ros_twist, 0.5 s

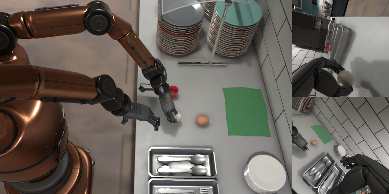R 497 -104 321, 0 0 -100, 100 0 0, 81, tips 13 -10 103, 18 89 104, 3 90 105, -11 90 102. L 630 81 50, 46 -8 -89, -13 98 -15, 35, tips 13 -15 104, 20 -62 105, 5 -63 105, -8 -34 49. Camera 505 -570 1151, 1 56 -83, 100 1 2

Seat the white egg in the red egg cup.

right_twist: {linear: {x: 0.000, y: 0.000, z: 0.000}, angular: {x: 0.00, y: 0.00, z: 0.00}}
right_gripper: {position: 0.081}
right_thumb: {thumb_x: 0.000, thumb_y: 0.000, thumb_z: 0.000}
right_index: {index_x: 0.000, index_y: 0.000, index_z: 0.000}
right_middle: {middle_x: 0.000, middle_y: 0.000, middle_z: 0.000}
right_ring: {ring_x: 0.000, ring_y: 0.000, ring_z: 0.000}
left_twist: {linear: {x: 0.002, y: 0.023, z: 0.052}, angular: {x: -0.46, y: 0.35, z: 0.41}}
left_gripper: {position: 0.020}
left_thumb: {thumb_x: 0.000, thumb_y: 0.000, thumb_z: 0.000}
left_index: {index_x: 0.000, index_y: 0.000, index_z: 0.000}
left_middle: {middle_x: 0.000, middle_y: 0.000, middle_z: 0.000}
left_ring: {ring_x: 0.000, ring_y: 0.000, ring_z: 0.000}
